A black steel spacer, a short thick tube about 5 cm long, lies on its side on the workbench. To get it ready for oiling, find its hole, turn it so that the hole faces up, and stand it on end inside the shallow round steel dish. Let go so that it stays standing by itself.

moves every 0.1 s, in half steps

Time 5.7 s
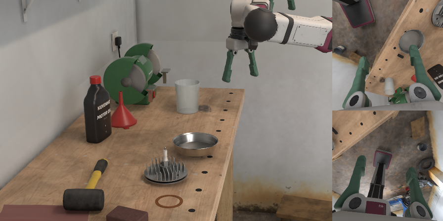C518 R605573770500600500584500555100e657537746 L556612678500600500416500445100e561558616

L500500500500500500460
L495508507502500502460
L484518516507502505460
L473532526511500509500
L464544535516496512460
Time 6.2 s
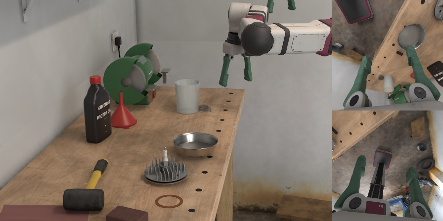C518 R605573770500600500584500555100e657537746 L552617682496600506416500445084e559568617

R500500500 L461550539516492516460
L460552537518486516460
L460552535518480514500
L462550533516474512500
L464550535515468510500
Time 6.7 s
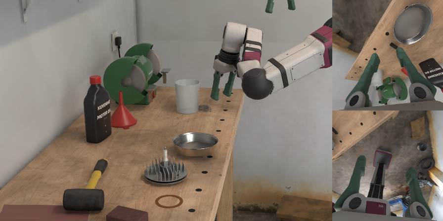C518 R605573770500600500584500555100e657537746 L541631692482596520427501431040e561601625

L464552535515464510500
L466552533514460512500
L470550530512458515500
L473548528510458515500
L475546523506458515500
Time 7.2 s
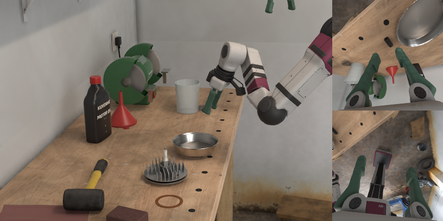C518 R605573770500600500584500555100e657537746 L532645700465591521458504410039e576627643

L476546521502460518500
L477546523501466520500
L480538519500476518500
L488526514500486514500
L493516507499494510500
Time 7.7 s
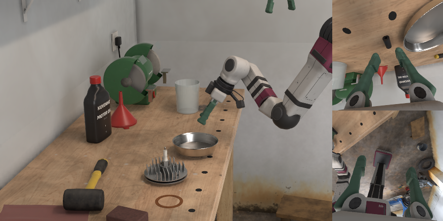C518 R605573770500600500584500555100e657537746 L528655705450586511479500402039e589636657

hold
hold
hold
L500502500500500500503
L496512501500500500503
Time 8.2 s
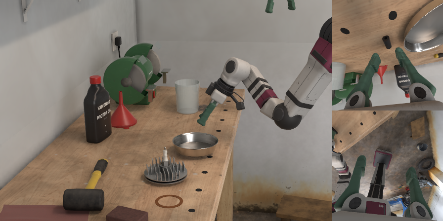C518 R605573770500600500584500555100e657537746 L527656705448585511479500402039e591636658

L490526499500498500503
L486542500500498500503
L484552500500500500503
L484548500500500500495
L486538502
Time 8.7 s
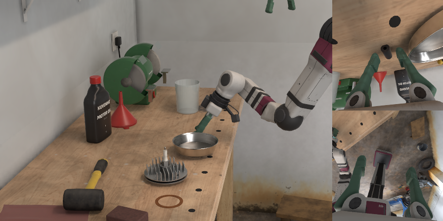C518 R605573770500600500584500555100e657537746 L523668705449585510480500402042e592637657

L492524503
L496512502
L498504502
hold
L500500500
L500500500500500500463
hold
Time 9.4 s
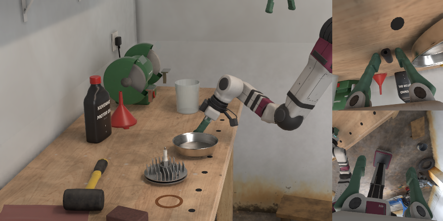C518 R605573770500600500584500555100e657537746 L522670706448585510480500402037e592637658

hold
hold
hold
hold
hold
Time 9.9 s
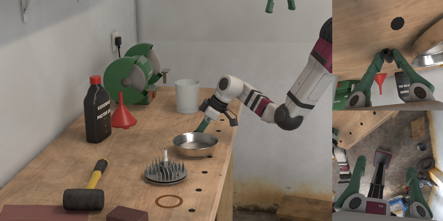C518 R605573770500600500584500555100e657537746 L522670706448585510480500402021e592637658

hold
hold
hold
hold
hold
L500484500498502502500
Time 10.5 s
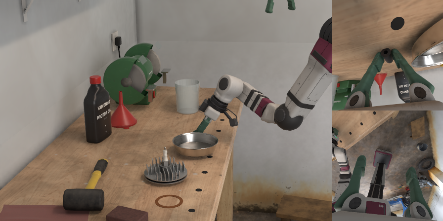C518 R605573770500600500584500555100e657537746 L522670706448585510480500402021e592637658

L498464498497506504500
L497444492487516508500
L498432488477528513500
L498444488471532514500
L499466490473530511500
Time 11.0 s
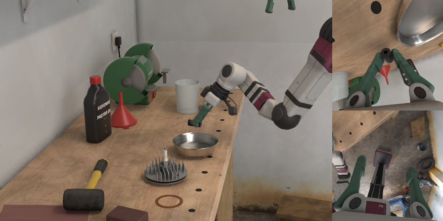C518 R605573770500600500584500555100e657537746 L522657704443582508463483409021e590636657

L499486494483518508500
hold
L500500500
hold
L502498500498502500500
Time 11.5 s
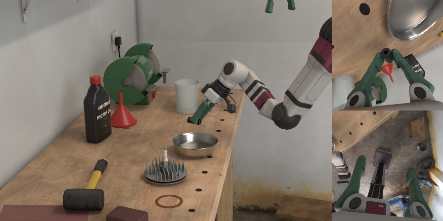C518 R605573770500600500584500555100e657537746 L521655703441580506457475413021e590636658

L501494494488514503500
L501490490475526509500
L500486482457542513500
L499484476445552515500
L498484472439556516500
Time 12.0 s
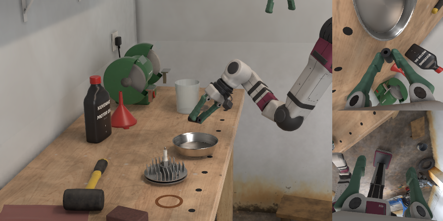C518 R605573770500600500584500555100e657537746 L521652699434575501435444448021e592637657

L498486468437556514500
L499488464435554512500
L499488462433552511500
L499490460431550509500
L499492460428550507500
